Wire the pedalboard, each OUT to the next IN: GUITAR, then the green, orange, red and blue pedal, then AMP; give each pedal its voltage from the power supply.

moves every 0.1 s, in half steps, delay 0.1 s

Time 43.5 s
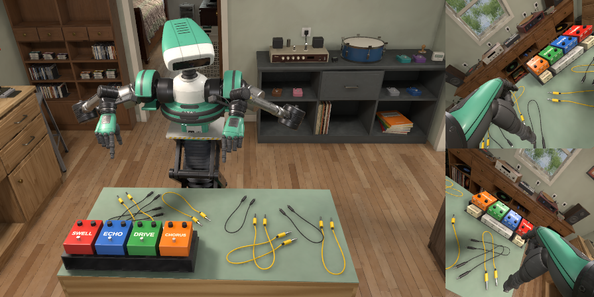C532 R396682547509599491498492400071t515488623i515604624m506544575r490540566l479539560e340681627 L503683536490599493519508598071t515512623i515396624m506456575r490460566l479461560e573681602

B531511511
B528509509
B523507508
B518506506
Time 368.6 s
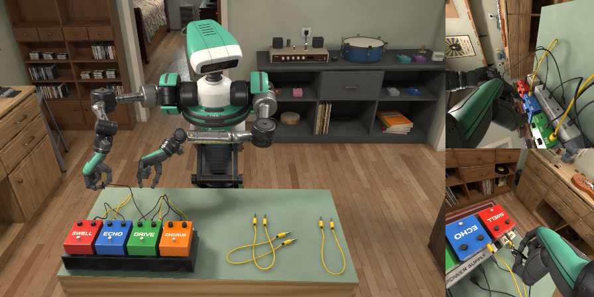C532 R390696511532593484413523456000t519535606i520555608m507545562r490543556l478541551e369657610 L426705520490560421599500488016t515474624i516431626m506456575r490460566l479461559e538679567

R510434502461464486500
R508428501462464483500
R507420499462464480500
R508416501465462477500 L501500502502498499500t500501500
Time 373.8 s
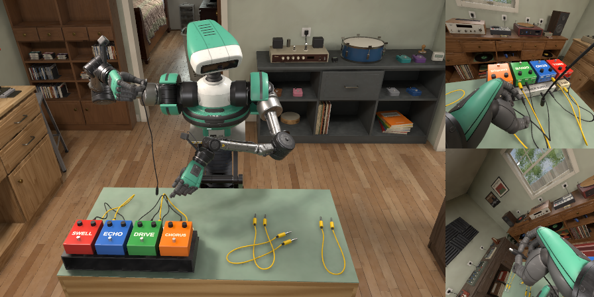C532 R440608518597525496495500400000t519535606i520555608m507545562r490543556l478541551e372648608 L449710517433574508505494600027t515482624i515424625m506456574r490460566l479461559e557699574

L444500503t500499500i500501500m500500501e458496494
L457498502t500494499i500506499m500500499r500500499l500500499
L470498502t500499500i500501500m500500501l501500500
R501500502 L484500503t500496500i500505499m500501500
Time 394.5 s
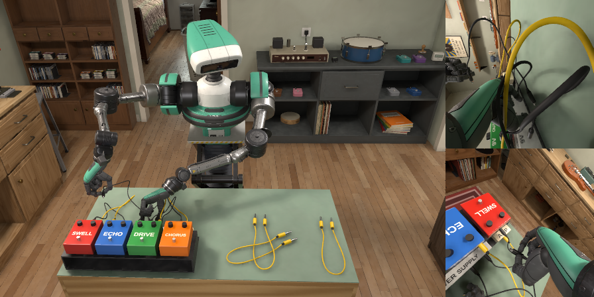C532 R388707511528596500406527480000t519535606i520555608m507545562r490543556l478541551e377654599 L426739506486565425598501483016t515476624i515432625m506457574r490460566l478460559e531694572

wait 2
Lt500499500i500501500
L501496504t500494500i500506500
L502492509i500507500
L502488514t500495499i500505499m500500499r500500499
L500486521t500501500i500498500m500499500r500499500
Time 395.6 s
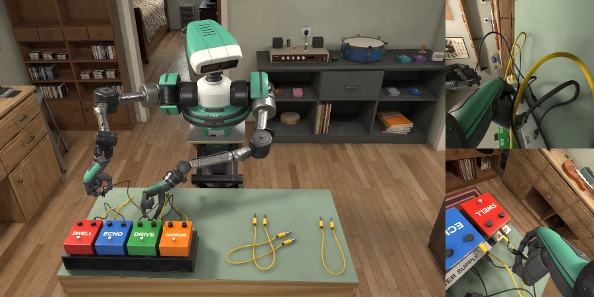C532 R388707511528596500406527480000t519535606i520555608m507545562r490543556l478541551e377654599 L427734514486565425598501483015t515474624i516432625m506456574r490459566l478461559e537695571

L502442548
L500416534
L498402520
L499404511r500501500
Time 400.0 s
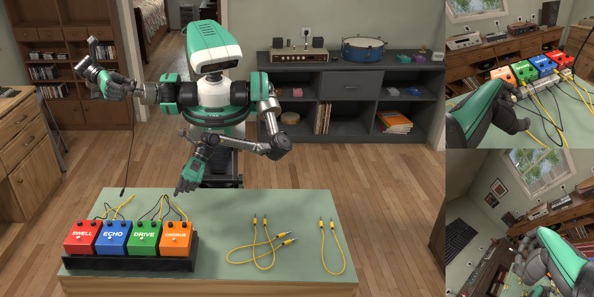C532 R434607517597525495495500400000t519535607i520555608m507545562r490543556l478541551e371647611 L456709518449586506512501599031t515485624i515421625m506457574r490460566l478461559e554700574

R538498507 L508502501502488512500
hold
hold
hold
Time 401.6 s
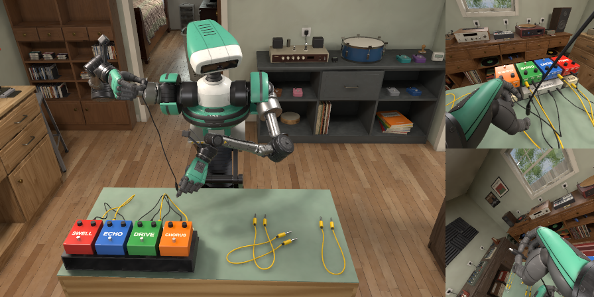C532 R440607518597525495495500400000t519535607i520555608m507545562r490543556l478541551e372646610 L457709518443582503505500600031t515485624i515421625m506457574r490460566l478461559e557704576

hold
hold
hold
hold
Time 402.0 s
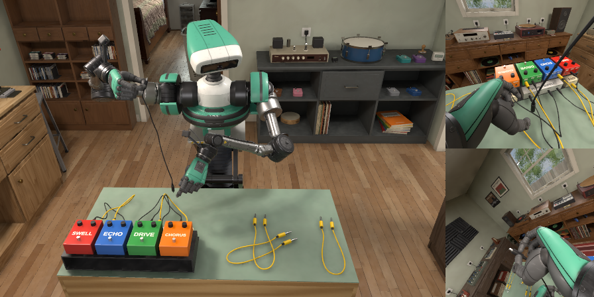C532 R440607518597525495495500400000t519535607i520555608m507545562r490543556l478541551e372646610 L457709518443582503505500600031t515485624i515421625m506457574r490460566l478461559e557704576

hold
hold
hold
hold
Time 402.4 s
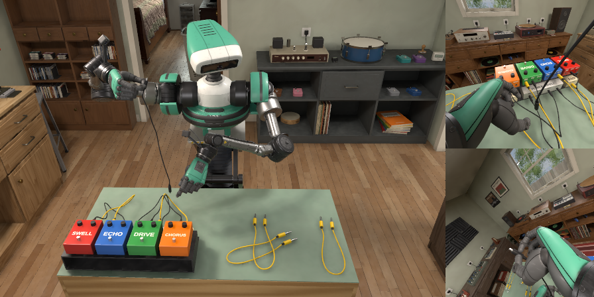C532 R440607518597525495495500400000t519535607i520555608m507545562r490543556l478541551e372646610 L457709518443582503505500600031t515485624i515421625m506457574r490460566l478461559e557704576

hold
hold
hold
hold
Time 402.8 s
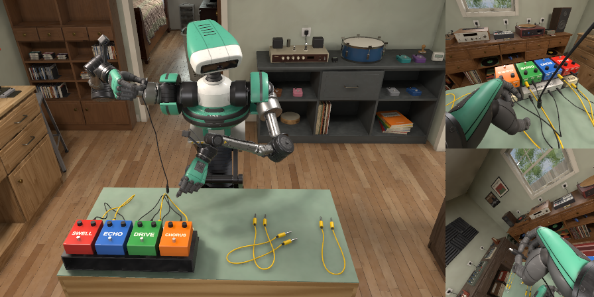C532 R440607518597525495495500400000t519535607i520555608m507545562r490543556l478541551e372646610 L457709518443582503505500600031t515485624i515421625m506457574r490460566l478461559e557704576

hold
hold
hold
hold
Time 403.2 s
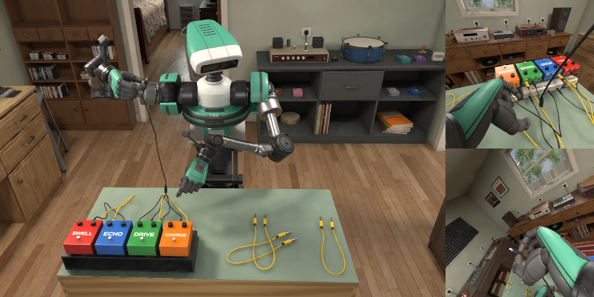C532 R440607518597525495495500400000t519535607i520555608m507545562r490543556l478541551e372646610 L457709518443582503505500600031t515485624i515421625m506457574r490460566l478461559e557704576

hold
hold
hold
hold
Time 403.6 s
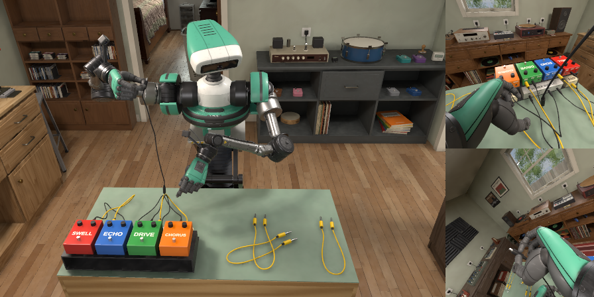C532 R440607518597525495495500400000t519535607i520555608m507545562r490543556l478541551e372646610 L457709518443582503505500600031t515485624i515421625m506457574r490460566l478461559e557704576

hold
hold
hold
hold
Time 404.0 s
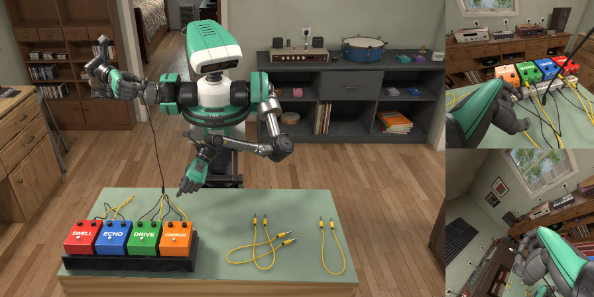C532 R440607518597525495495500400000t519535607i520555608m507545562r490543556l478541551e372646610 L457709518443582503505500600031t515485624i515421625m506457574r490460566l478461559e557704576

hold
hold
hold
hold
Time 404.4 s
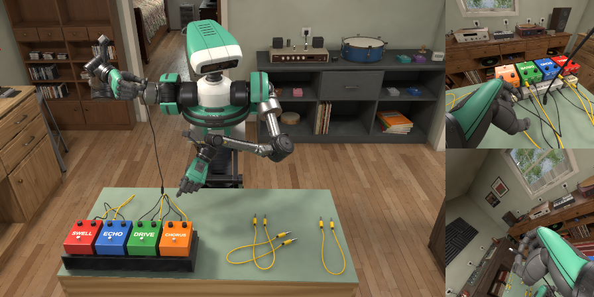C532 R440607518597525495495500400000t519535607i520555608m507545562r490543556l478541551e372646610 L457709518443582503505500600031t515485624i515421625m506457574r490460566l478461559e557704576

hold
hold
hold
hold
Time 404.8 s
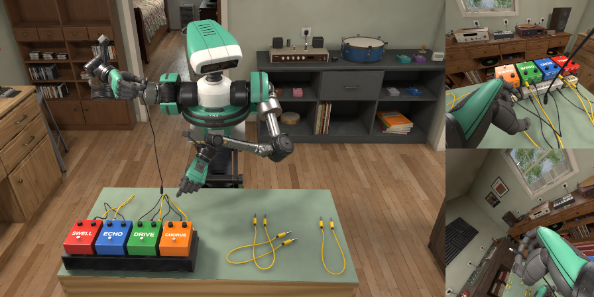C532 R440607518597525495495500400000t519535607i520555608m507545562r490543556l478541551e372646610 L457709518443582503505500600031t515485624i515421625m506457574r490460566l478461559e557704576

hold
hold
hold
L493500501502500506500t500498500i500502500
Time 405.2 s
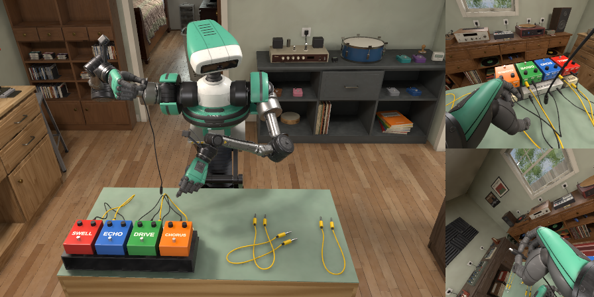C532 R440607518597525495495500400000t519535607i520555608m507545562r490543556l478541551e372646610 L457709518443582503505500600031t515485624i515421625m506457574r490460566l478461559e557704576

L483500501506498513500t500493500i500506500m500500499r500499499l501500499
L467502502510498518500t500495500i500505500m500499500r500499500l501500500
L454502502511500519500
L452502502506500513500t500493499i500507499m500500498r500500498l500499499
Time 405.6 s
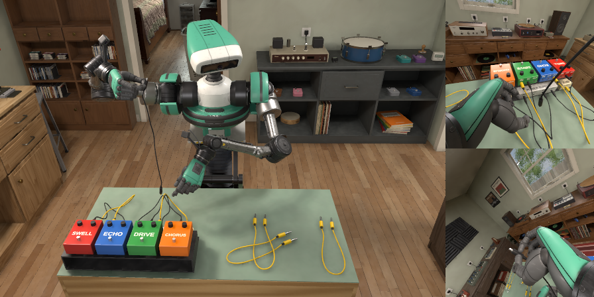C532 R440607518597525495495500400000t519535607i520555608m507545562r490543556l478541551e372646610 L452709518435576506504495600024t515480624i515426625m506456574r490459566l479461559e554706577

L454500502t500498500i500502500m500501500r500501500l500500501
L463498503t500497500i500504500l499500500
L474498501t500501501i500499501m500500501l500500501
L487498500i500499500
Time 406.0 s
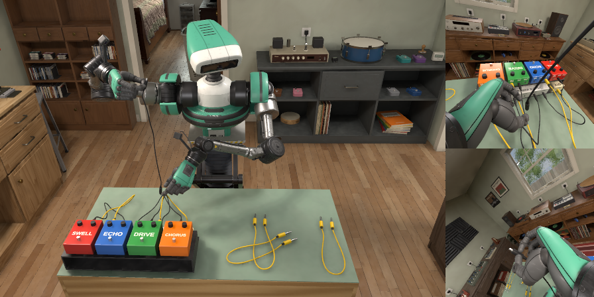C532 R440607518597525495495500400000t519535607i520555608m507545562r490543556l478541551e372646610 L442709518432573508505494600018t515477624i515430625m506457574r491460566l478461559e546706577

hold
hold
L501500502
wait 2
L500498500t500498500i500501500
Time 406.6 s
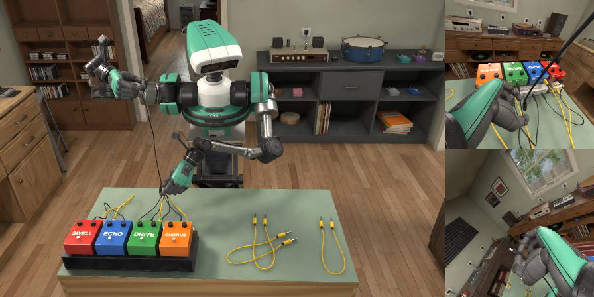C532 R440607518597525495495500400000t519535607i520555608m507545562r490543556l478541551e372646610 L442709518432573507505494600020t515478625i515429625m506457574r490460566l479461560e546706577

L497498500t500493499i500505499m500500499r500499499l500500499
L496498501t500496500i500504500m500500501r500499500l500501500
L494498502t500496500i500503500m500500501
L496498501i500503500
L496498501t500499500i499500500
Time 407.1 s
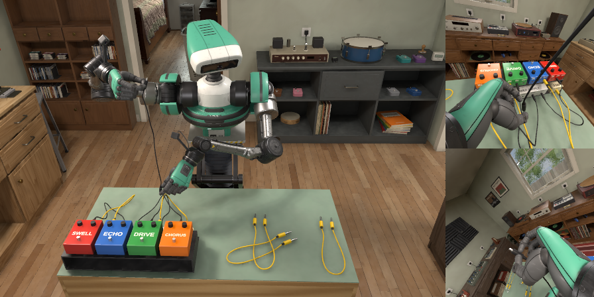C532 R440607518597525495495500400000t519535607i520555608m507545562r490543556l478541551e372646610 L441709519432573507505494600012t515472624i516433625m506457574r491459566l479462560e545706576

Lt500495499i500504499m500500499r500500499l500499499
Lt500499500i500501500m500499500r499500500l500499500
Lt500498500i500501500
Lt501494498i501505499m500500498r500500499l500500499
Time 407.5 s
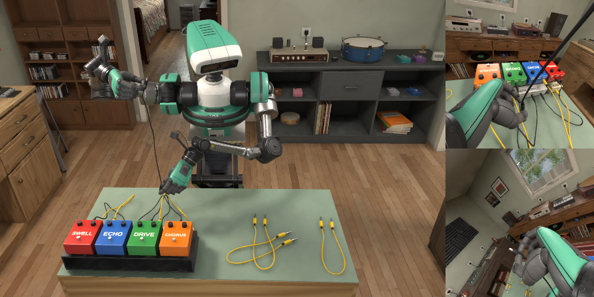C532 R440607518597525495495500400000t519535607i520555608m507545562r490543556l478541551e372646610 L440709519432573507505494600009t515470624i515435625m507456574r490459566l478461559e545706576

Lt500499500i500502500m499500500r500500501l501500500
Lt500498501i500502501m500500501
Lt499500501r500500501
Lt500497500i500503500
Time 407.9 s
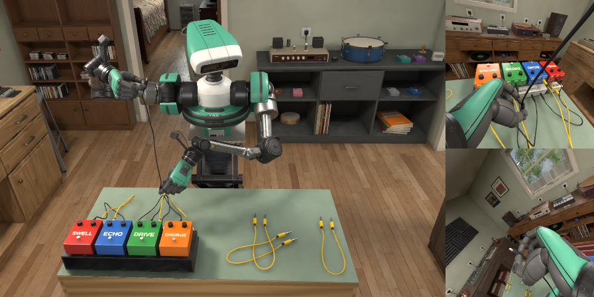C532 R440607518597525495495500400000t519535607i520555608m507545562r490543556l478541551e372646610 L440709519432573507505494600005t515467624i516437626m506456574r490460566l479461559e545706576

Lt500495500i500505500
Li500505500
Lt499496500i500505500
Lt500497498i501504498m500500499
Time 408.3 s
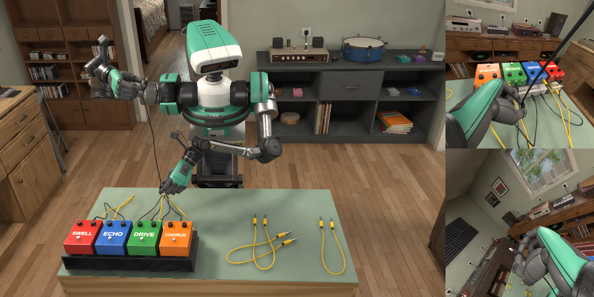C532 R440607518597525495495500400000t519535607i520555608m507545562r490543556l478541551e372646610 L440709519432573507505494600000t515464625i516440626m507456574r490459566l479461559e545706576

Lt501491496i502509496m500500497r500500497l500500498
Lt502486495i503513495
Li502512496m500500497r500500497l501500497
Lm500500497r500500497
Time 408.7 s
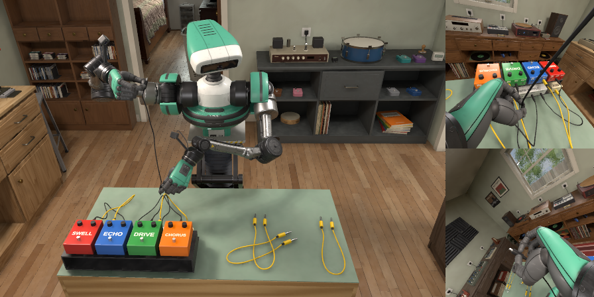C532 R440607518597525495495500400000t519535607i520555608m507545562r490543556l478541551e372646610 L440709519432573507504494600000t515462624i517442625m507456571r490460563l479461557e545706576

Lm500500497r500500497l501500498
Li501513495m500500497r500500497l500500498
hold
Lm500500497r500499497l500500498
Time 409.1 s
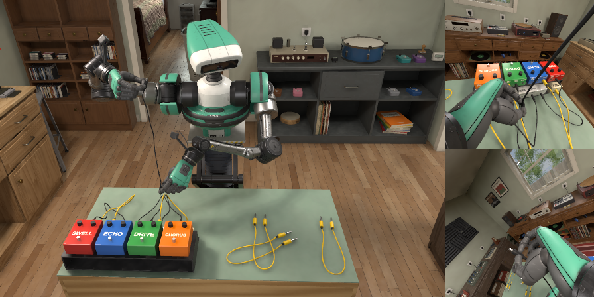C532 R440607518597525495495500400000t519535607i520555608m507545562r490543556l478541551e372646610 L440709519432573507504494600000t515462624i516442625m507456568r490460560l479461555e545706576

hold
R501502502 Lm500500497r500499497l500499498
R512516505500498503500
R526534509500500506500e494504508 Lm500499497r499499498l500499499
R541552515501500507500e490504516 L506494500499504496500
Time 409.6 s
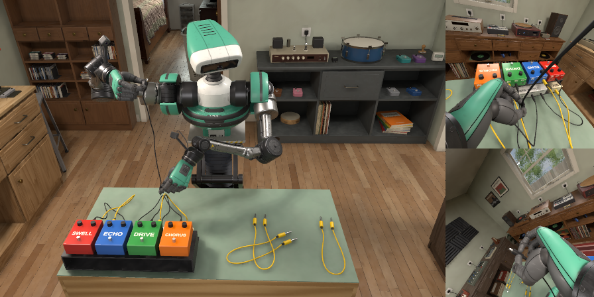C532 R442610519596527496496500400000t519535607i520555608m507545562r490543556l478541551e371647611 L440709519432573507505494600000t515462624i516442625m507456564r490459557l479460552e545706576

R550566518499500508500 L516486500499508490500
R555580519501500510500 L533472501497518479500r500499499l500499499e517458477
R551586517501500510500 L548458501496528467500
R539574514501500510500 L559448502492534460500
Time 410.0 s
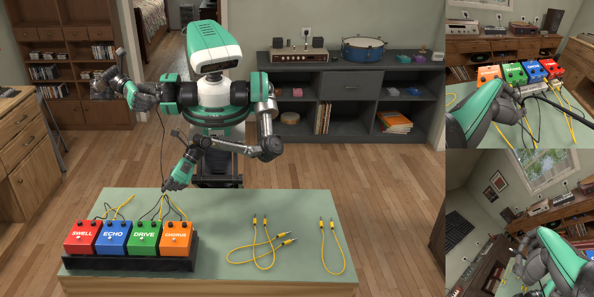C532 R453625522594533496495500400000t519535607i520555608m507545562r490543556l478541551e369650614 L445705519441580512513495599000t515462624i516442625m507455562r490458556l478459551e548698572

R522556510501500507500 L564444504488538458500
R512540505500500506500 L565442508485538458500
R507532502501498504500 L563444509482538457500
R507530502501498504500 L562444511481538459500
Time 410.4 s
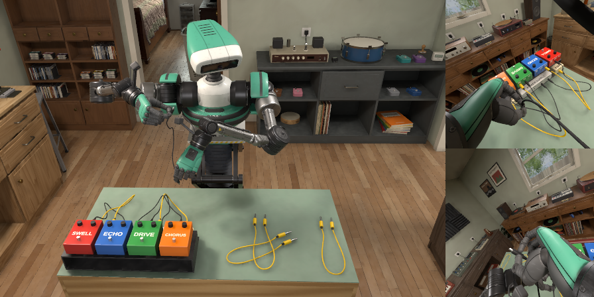C532 R457637524593537496495500400000t519535607i520555608m507545562r490543556l478541551e368652615 L460694520472595515538496593000t515462624i516442625m507455562r490457555l478458551e552685568

R506530500501500504500 L562442511478538461500
R506532500 L563440509475538461500
R505532503500500503500 L564440511472538464500
R504532502498500504500 L566442510470538468500
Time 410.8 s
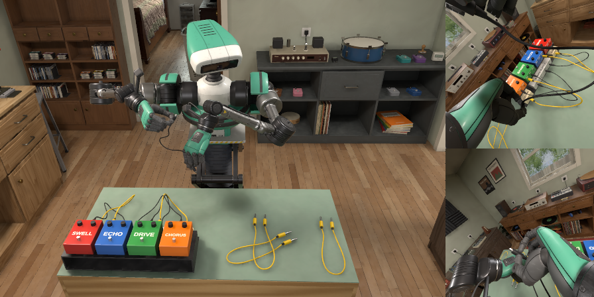C532 R458644524592540496496501400000t519535607i520555608m507545562r490543556l478541551e367654616 L475682522504600501561497579000t515462624i516442625m507455562r490457555l478458551e557674567

R504530502500500506500e498500504 L569446510468538469500
R504532502e500498503 L570448511467538470500
R505532503500500503500 L570448511464538473500
R504534505501500504500 L568448513462538477500
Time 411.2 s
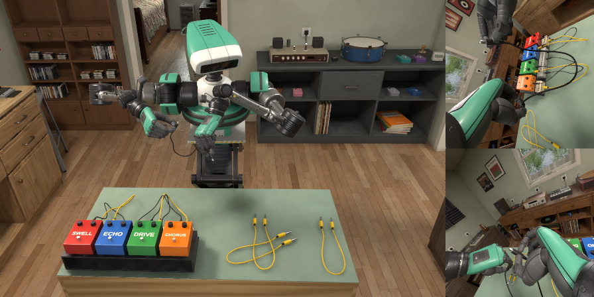C532 R459651524591542496496500400000t519535607i520555608m507545562r490543556l478541551e367654616 L490670523522594473580498559000t515462624i516442625m507455562r490457555l478458551e569668570

R503530503 L570448514462538480500
R504532502500500503500 L570448514460536481500
R505532503501500504500 L570452511460536484500
R504528502501500504500 L567456511461534488500
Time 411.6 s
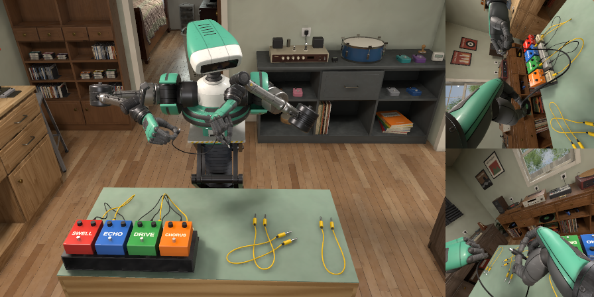C532 R460657525590544496496500400000t519535607i520555608m507545562r490543556l478541551e366655617 L503660524524580445592500539000t516462624i516442625m507455562r490457555l478458551e580668575

R504524502500500503500 L562462511467530492500e569510554
R504520502 L549468508474524494500e557506549
R501514502500500503500 L535476504479518497500
R498508501 L518486500489510499500
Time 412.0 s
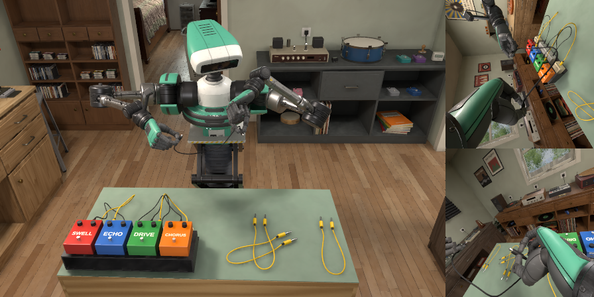C532 R461663525589546496496500400000t519535607i520555608m507545562r490543556l478541551e366657617 L515651526514561422599500517000t516462624i516442625m507455562r490457555l478458551e595670586

hold
R499500498
hold
hold
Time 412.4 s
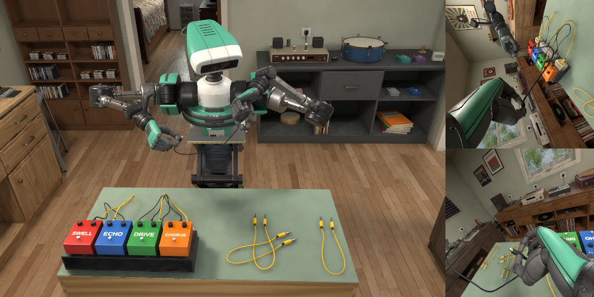C532 R460664525588547496496500400000t519535607i520555608m507545562r490543556l478541551e366657617 L517649525510557419599500513000t516462624i516442625m507455562r490457555l478458551e598671589

R498500501 L497502500
R486504499502508506500 L480514498500502500500
R470508499505514512500 L461528497500504500500
R455514496507522518500 L440542494500506500500
